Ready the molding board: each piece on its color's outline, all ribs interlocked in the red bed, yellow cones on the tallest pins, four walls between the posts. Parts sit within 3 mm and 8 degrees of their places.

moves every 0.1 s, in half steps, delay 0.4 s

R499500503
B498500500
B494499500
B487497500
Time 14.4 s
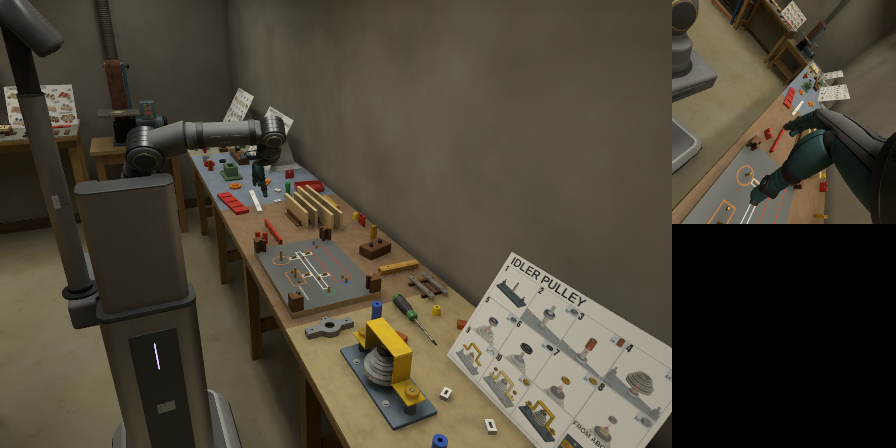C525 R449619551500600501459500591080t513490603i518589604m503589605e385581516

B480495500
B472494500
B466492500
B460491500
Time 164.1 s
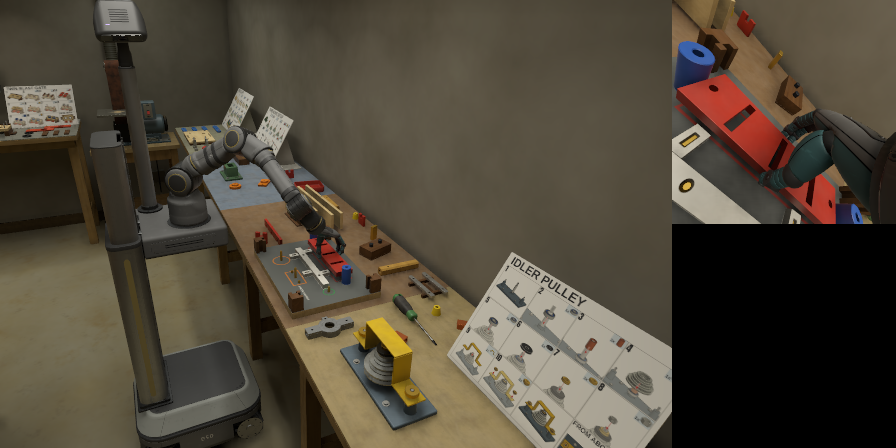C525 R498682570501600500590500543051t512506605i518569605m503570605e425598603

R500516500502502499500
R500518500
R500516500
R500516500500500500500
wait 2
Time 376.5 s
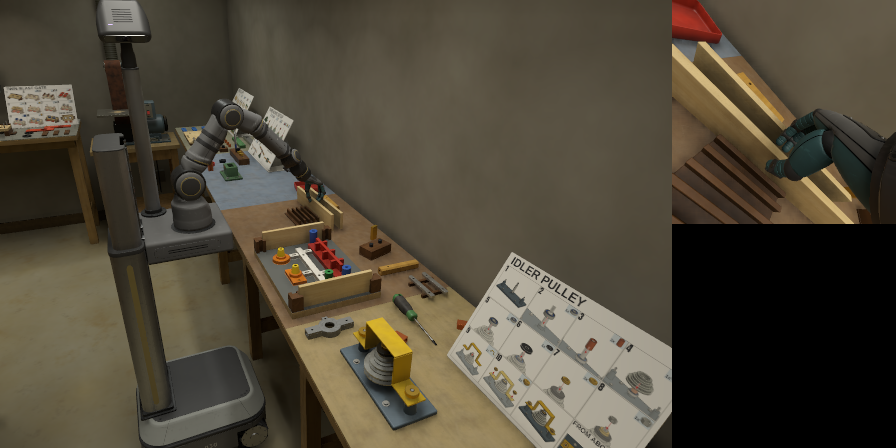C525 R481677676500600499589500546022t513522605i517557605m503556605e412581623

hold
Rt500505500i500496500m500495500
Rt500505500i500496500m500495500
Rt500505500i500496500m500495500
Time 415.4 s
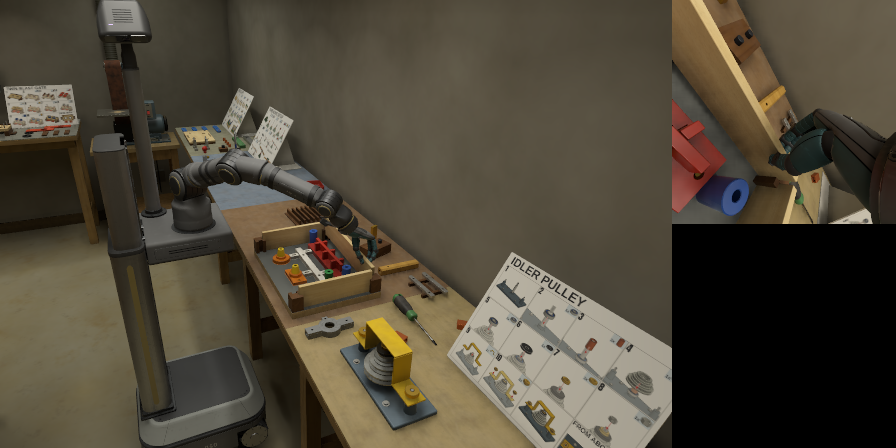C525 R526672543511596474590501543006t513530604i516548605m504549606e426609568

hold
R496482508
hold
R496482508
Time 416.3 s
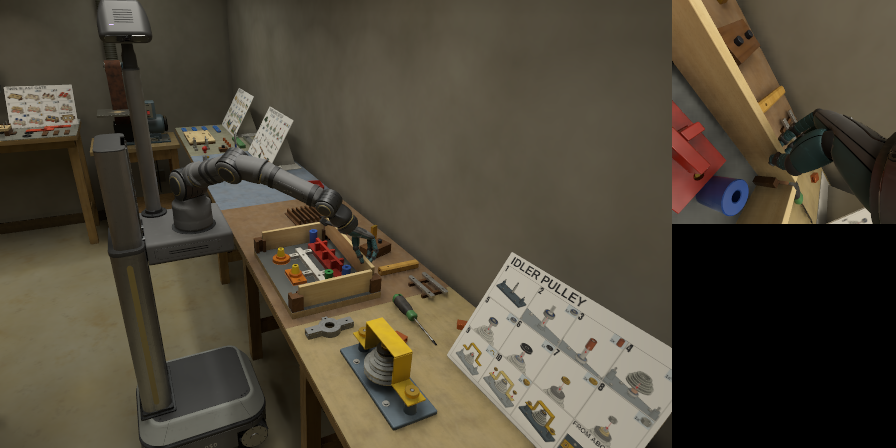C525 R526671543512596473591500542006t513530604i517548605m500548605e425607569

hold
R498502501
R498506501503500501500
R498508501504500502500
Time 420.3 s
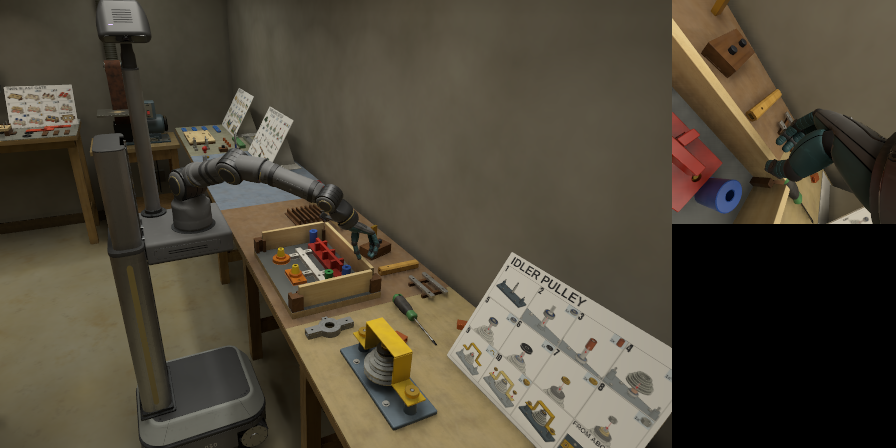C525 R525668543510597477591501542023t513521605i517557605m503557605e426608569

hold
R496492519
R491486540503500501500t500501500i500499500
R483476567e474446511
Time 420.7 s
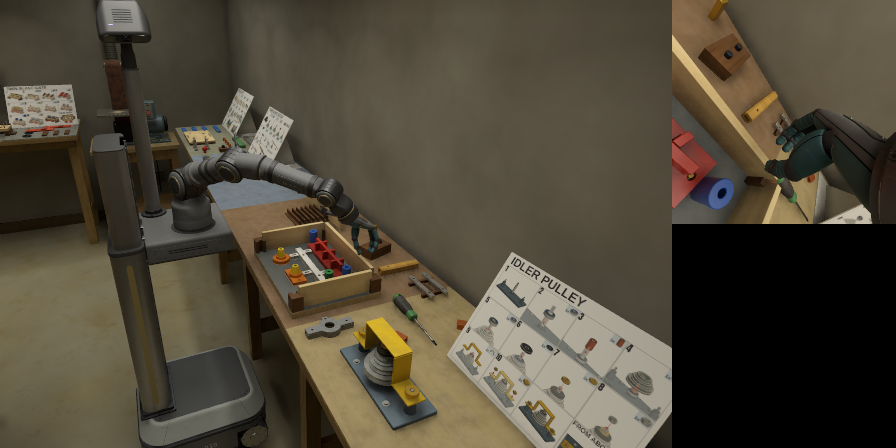C525 R525664543510597477591501542023t513521605i517557605m503557605e426607569

R478472588506498501500
R472470609507498503500
R468474624
R467482632507498503500
R464492636505498504500
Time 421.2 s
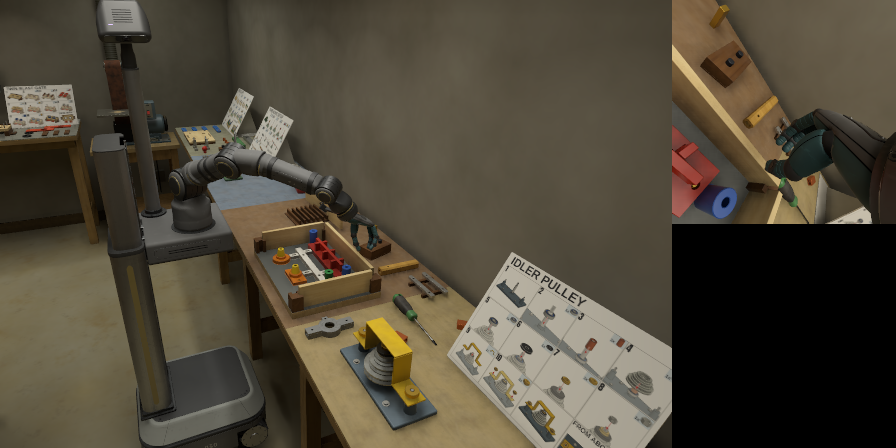C525 R524662548510597478591501542023t513521605i517557605m503557605e424603570

R464500636508498504500
R464502636
R464504636508500504500
R466504637
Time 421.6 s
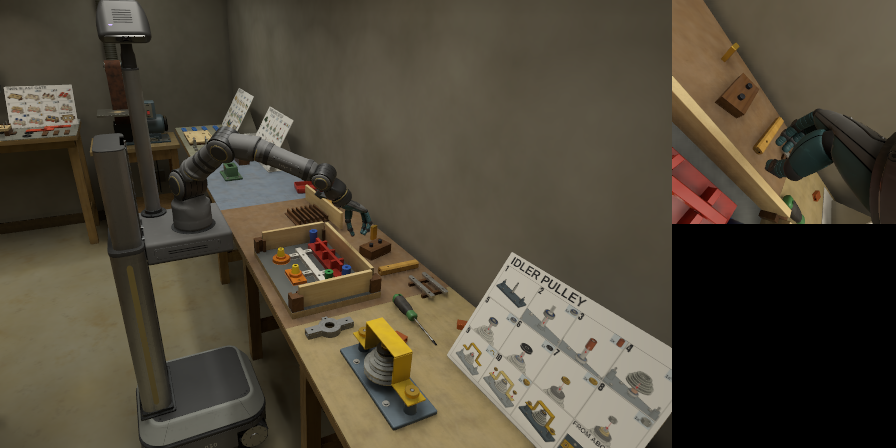C525 R520658565509598481590500543022t513522605i517556605m503557605e419592575

R466506637508498504500
R466504637507498503500
R464504636508498504500
R464504636507498503500
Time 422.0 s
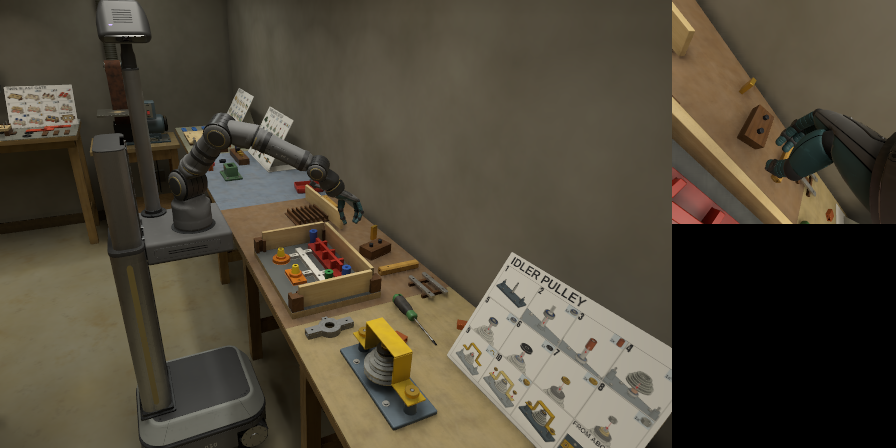C525 R514658587507598484590500543022t513522605i517556605m503557605e415584584

R463504634507498503500
R465504633507498503500
R465504633507500503500
R466504635507500503500
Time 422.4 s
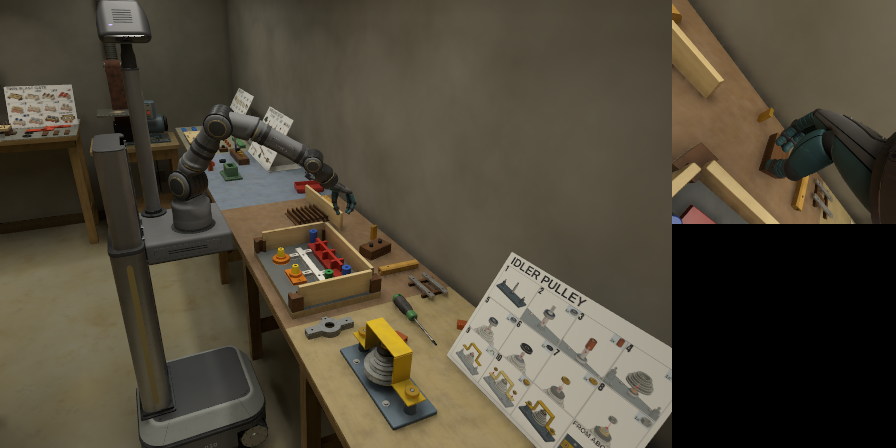C525 R508659608506599488590500544022t513522605i517556605m503557605e413580593

R467504636507500503500
R467502636507498503500
R467504636507498503500
R468506634507498503500
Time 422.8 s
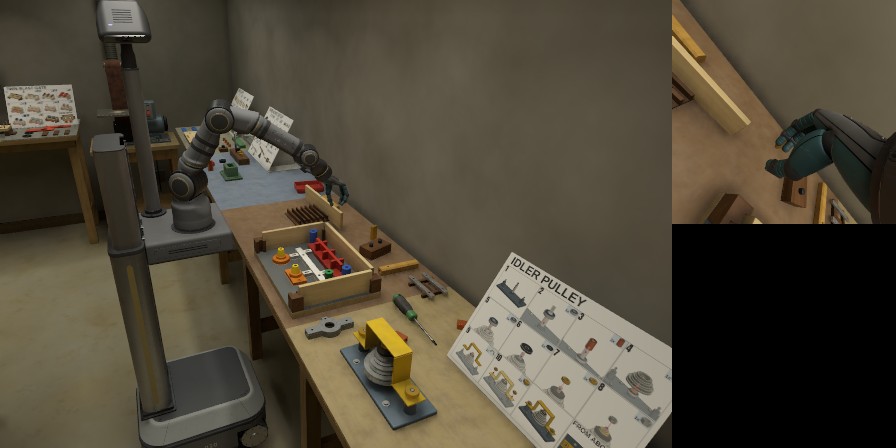C525 R503660629504600491590500544022t513522605i517556605m503557605e411578601

R468514631507498503500
R468522624507498503500
R471532610
R474536590504500502500
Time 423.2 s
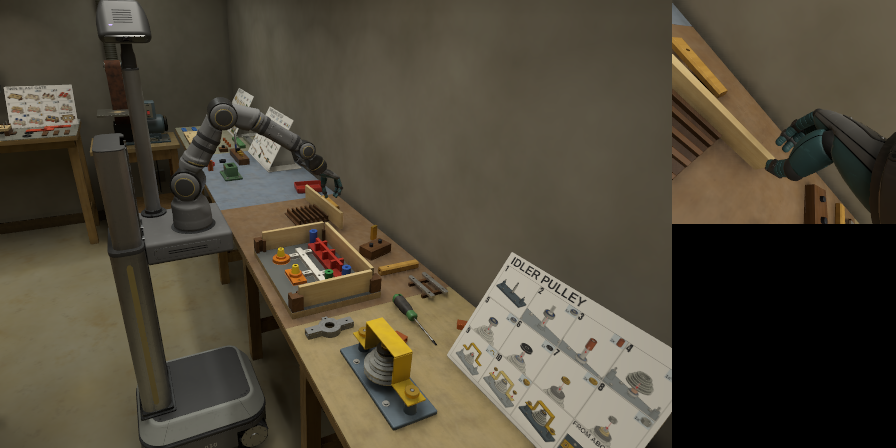C525 R498660648503600494590500545022t513522605i517556605m503557605e410578611

R481532568504500502500
R488524547
R495514528
R496508512
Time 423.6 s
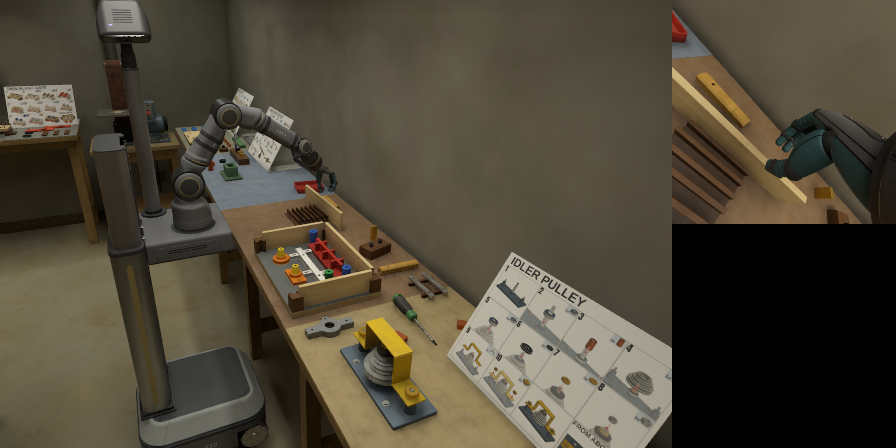C525 R492663670501600498589500546022t513522605i517556605m503557605e411580620

hold
hold
hold
hold
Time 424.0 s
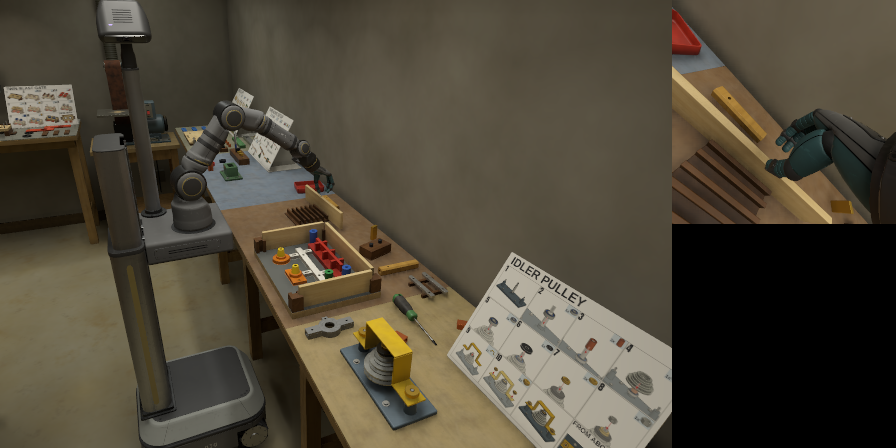C525 R490668679500600499589500545022t513522605i517556605m503557605e412583626

hold
hold
R502500496
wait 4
R501510502
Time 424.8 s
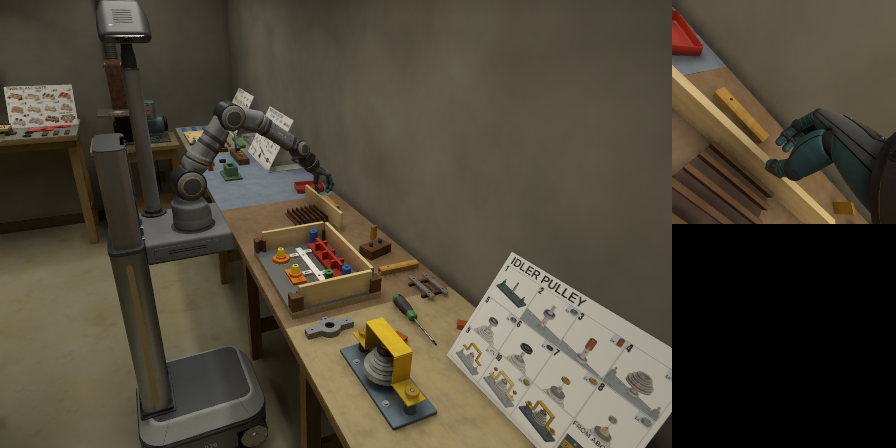C525 R490668680501600499589500546022t513522605i517556605m503557605e412583626

R501522502
R501532502
R500536500
R502534499
R500532500
R500528500
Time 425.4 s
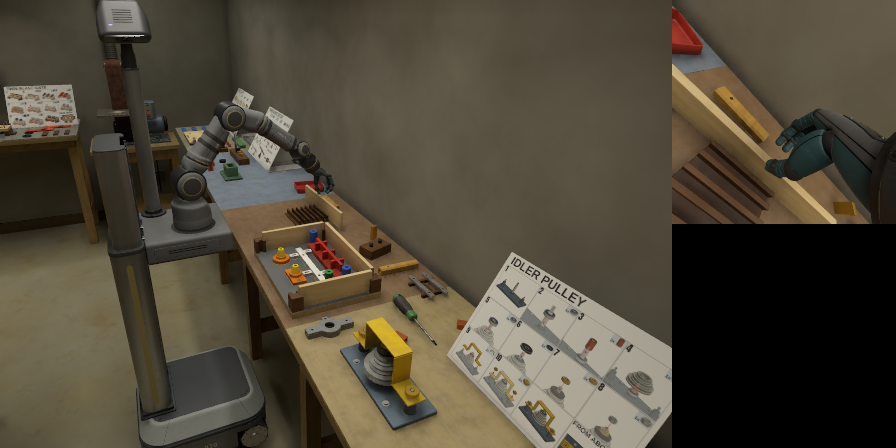C525 R490669680501600500589500546022t513522605i517556605m503557605e413583627

R502526499
hold
R502510499
hold
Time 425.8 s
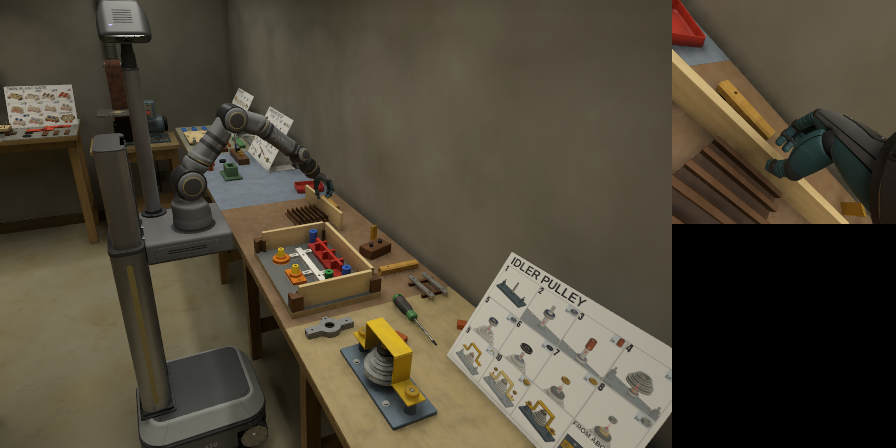C525 R490675680500600499589500546022t513522605i517556605m503557605e414585629

Rt500503500i500498500m500497500
Rt500505500i500496500m500495500
Rt500505500m500495500
Rt500505500i500496500m500494500
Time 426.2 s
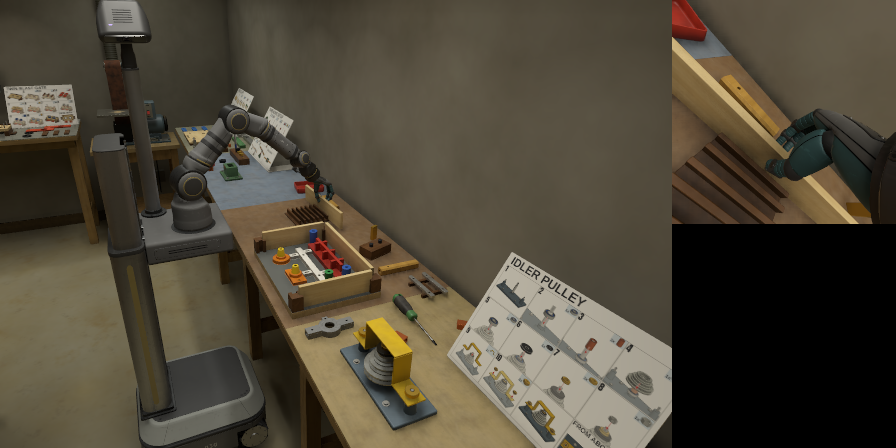C525 R490678680500600499589500545022t513522605i517556605m503557605e415586630

Rt500505500i500496500m500494500
Rt500505500i500496501m500494500
Rt500500499i500496500m500499499
Rt500500499i500495500
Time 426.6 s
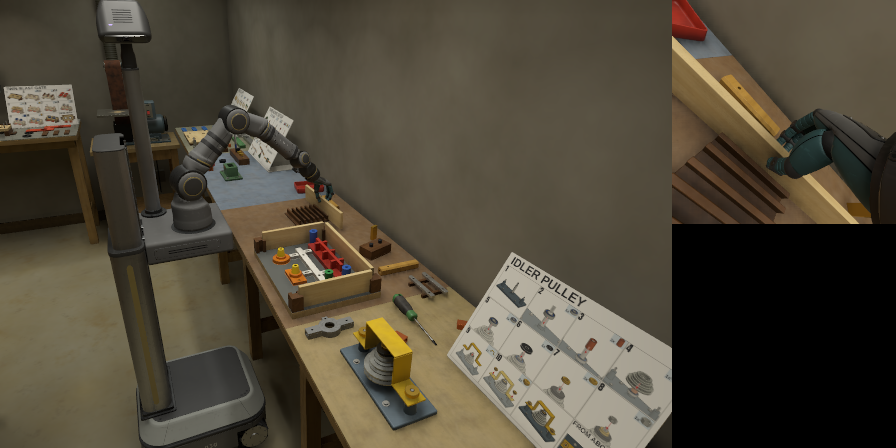C525 R490678680501600499589500546015t513526605i517553605m503553605e415587630

Rt500505499i500497499m501497499
Rt500511497i500496498m501495499
Rt501517495i500493497m501494498
Rt501517494i500491496m500494497
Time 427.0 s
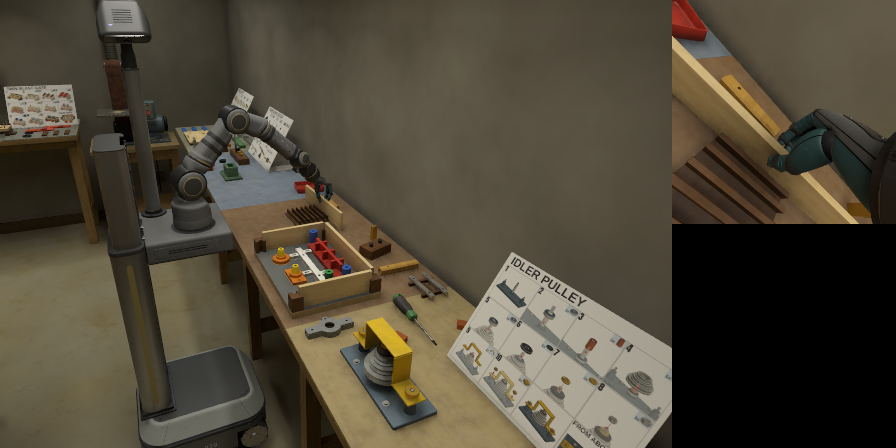C525 R490678680501600499589500546009t513527605i517550606m503549606e415586630

Rm500493497
Rt501516495i499491497
hold
R501498497
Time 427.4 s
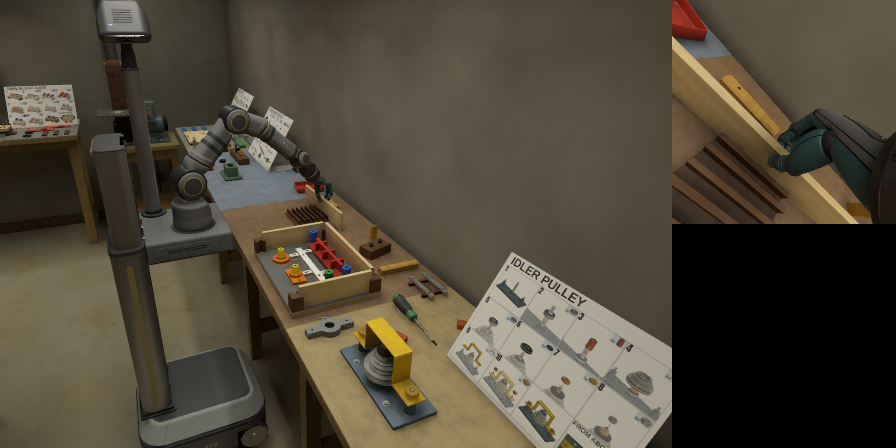C525 R490678680501600499589500546008t513528605i518549605m504549606e415586630

R501488497
R501478497
R500464500
R500458500
R500452500
R501450497
R501446497
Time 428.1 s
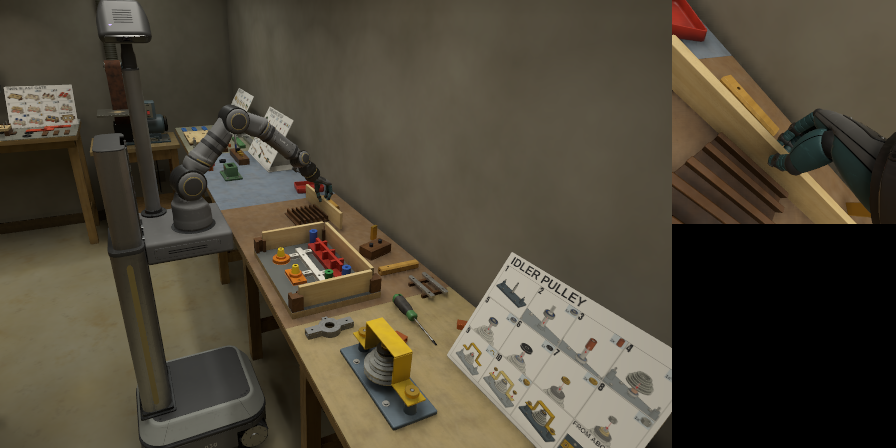C525 R490677680501600499589500546007t513529605i518549606m503549606e415586629

R499438496
R498426494
R497414492
R495410482
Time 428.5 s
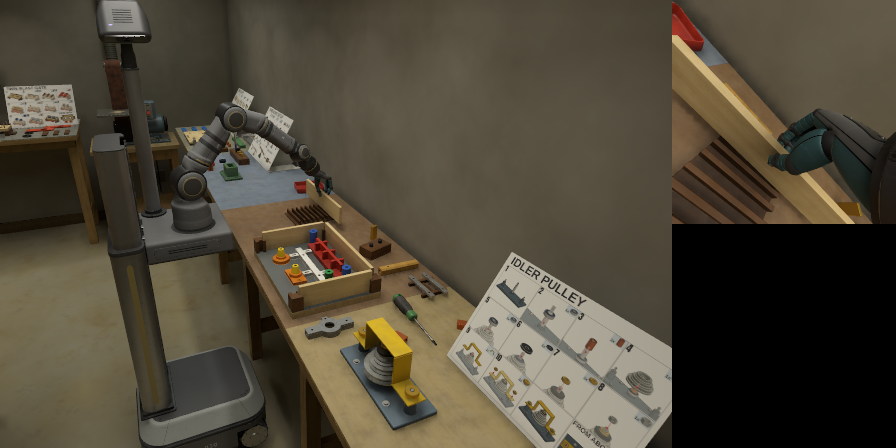C525 R490671680501600499589500545007t513529605i518549606m503548606e413584627

R491416470
R485436440
R480458414
R476476390
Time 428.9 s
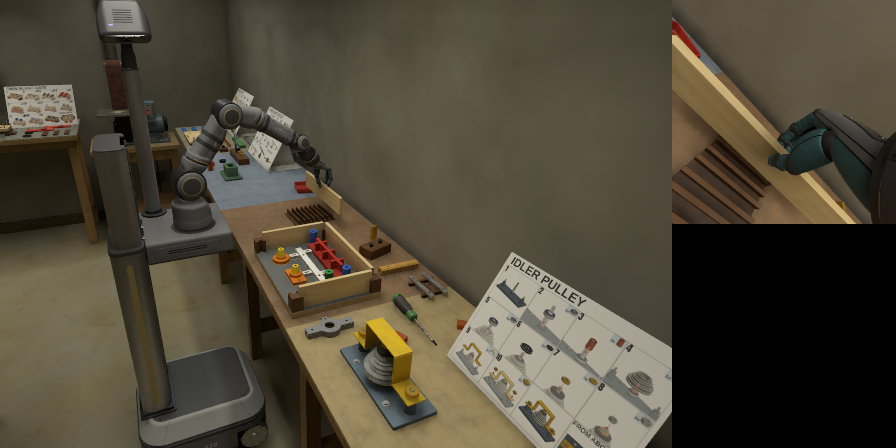C525 R490660679501600500589500545007t513529605i518549606m503549606e410580624

R472488378t502515495m500492496
R470492375
R470494375
R470496375498502501500
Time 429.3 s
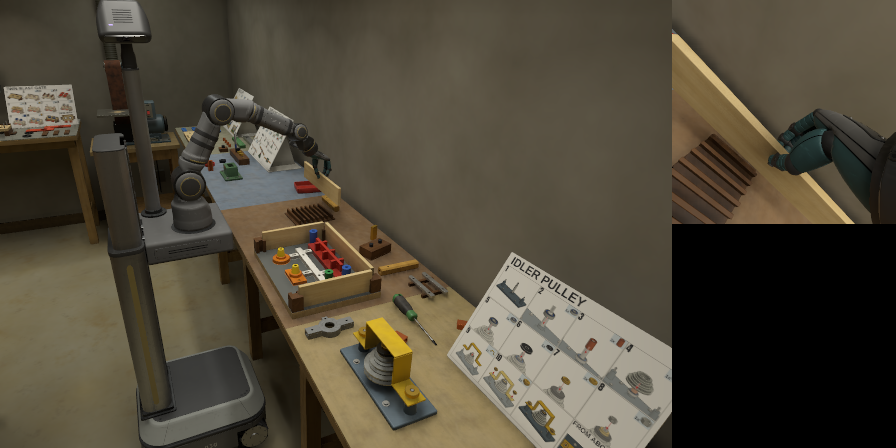C525 R488649672501600500589499545007t513529605i518549606m503549606e404576618

R471496377
R471496377
R471496377
R471496377501502502500
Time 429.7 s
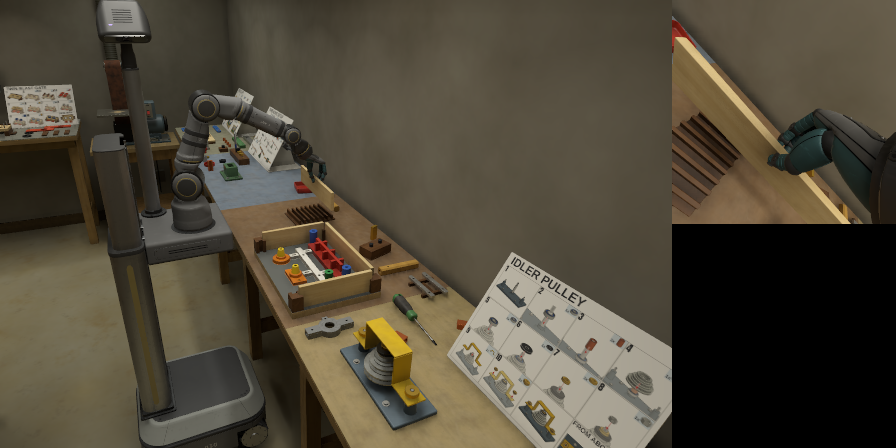C525 R483648654501600500589499546007t514529605i518549606m503548605e395571610

R471496377
R471494377
R471496377
R471494377498500501500
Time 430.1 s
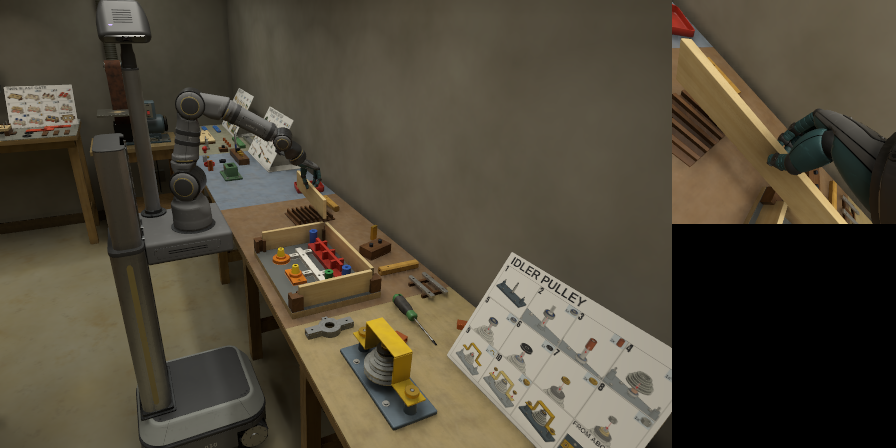C525 R479647634501600499589500545007t514529605i518549606m503547605e386569606

R471494377
R472496381t499515495
R473498385
R472500388498502501500
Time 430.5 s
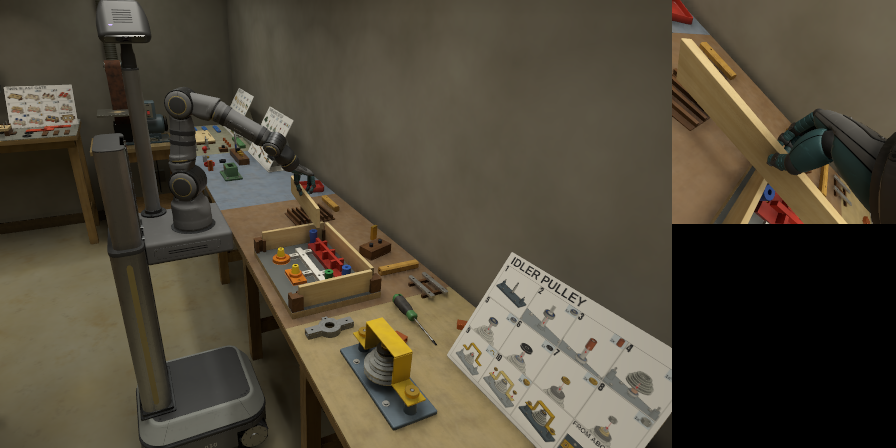C525 R475647618501600500590499544007t514529605i518549606m503547605e380569605

R473502390
R474502392
R476502390
R476502390
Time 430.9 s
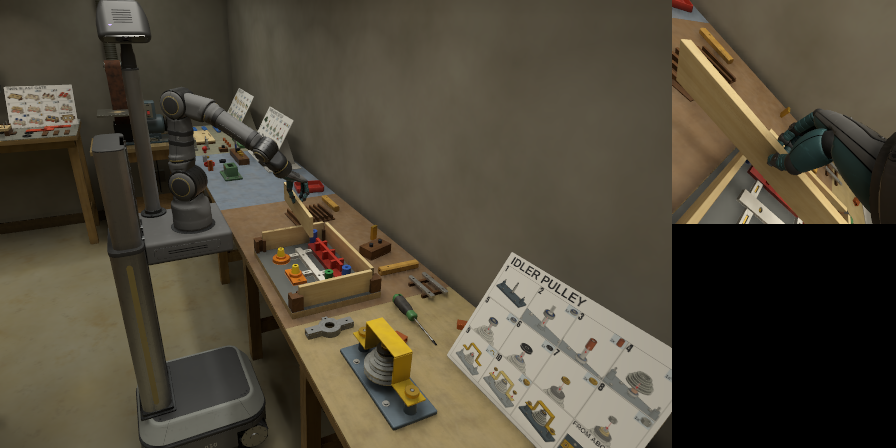C525 R470646596500600500590500544007t514529605i518549606m503547605e379569604

R476502390500502500500
R474502392
R475500393
R476500398
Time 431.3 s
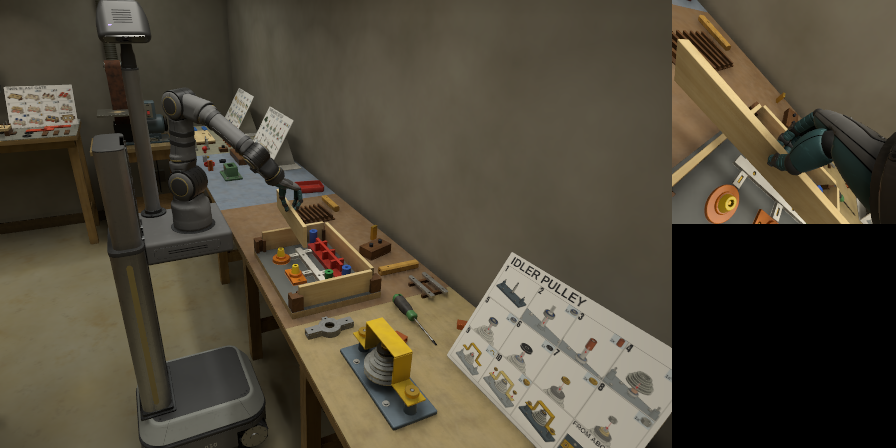C525 R465647579500600500590500543007t514529605i518549606m503547605e381569602

R478502404
R480510421
R485518440
R491526462
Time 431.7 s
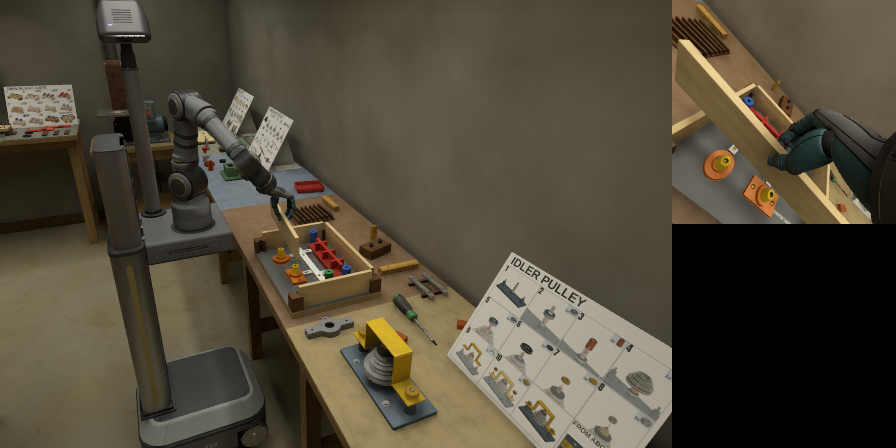C525 R461647562500600500590500543007t514529605i518549606m503547605e387570598

R494530477e513506479
R497532488
R499530496
R502522499
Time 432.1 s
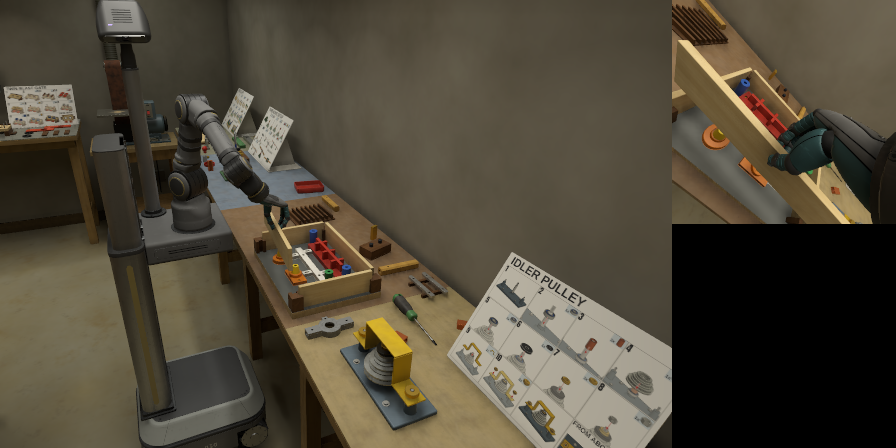C525 R458648549500600500590500543007t514529605i518549606m503547605e393572593

hold
R501504502
hold
hold
